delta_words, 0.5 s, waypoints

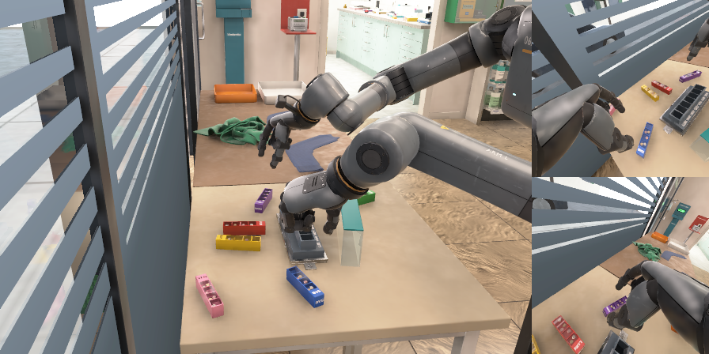R 12 384 993, -32 94 -6, -33 -5 94, 29, tips 17 15 124, 26 77 125, 6 44 75, -13 40 67. L 75 374 653, 10 93 35, 97 -1 -24, 29, tips 17 -15 124, 26 -77 125, 6 -44 75, -13 -40 67. Base. Camera 552, 0 40 92, 100 -1 0

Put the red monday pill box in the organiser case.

R left 34 down 86 near 72 tipnear 6 cw 24 tipleft 5 close 1t500500500i500501500m500500500r500500500 L right 1 down 3 near 17 tipaway 4 cw 2 close 1t500500500i500500500m500500500r500500500 B500500500
